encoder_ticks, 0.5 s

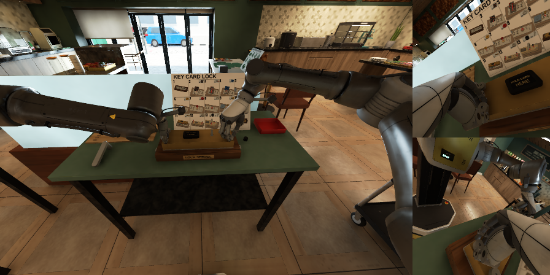R joints 90 58 -73 96 135 -76 -67, 592 -132 95, 1 1 -100, -50 87 0, 16, tips 16 33 134, 26 66 135, 6 65 135, -11 47 60. L joints 95 61 -87 132 62 -86 111, 594 139 94, 0 -1 -100, -96 -27 0, 17, tips 16 -33 134, 26 -65 135, 7 -66 136, -11 -47 60. Torso joints 532. Base. Camera 143 -5 443, 79 -4 -62, -6 -100 0
3072,2712,1217,3140,3580,1185,1286,16,16,33,134,26,66,135,6,65,135,-11,47,60,3134,2744,1060,3555,2751,1067,3309,17,16,-33,134,26,-65,135,7,-66,136,-11,-47,60,532,0,0,2048

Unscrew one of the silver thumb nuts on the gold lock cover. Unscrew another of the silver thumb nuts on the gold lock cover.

3071,2633,1244,3045,3599,998,1087,1,15,48,130,24,56,132,6,57,132,-11,46,61,3170,2667,1056,3508,2862,915,3548,2,16,-47,130,25,-58,132,6,-55,131,-11,-46,61,532,0,0,2048
